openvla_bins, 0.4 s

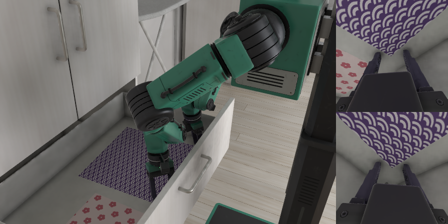R 122 132 1344, 20 79 58, -35 -50 79, 47. L -13 287 1096, 10 96 26, 94 -18 30, 47. Camera 1369, 0 -85 -53

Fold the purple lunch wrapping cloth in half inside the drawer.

127 129 128 128 128 128 89 129 128 129 128 128 128 88
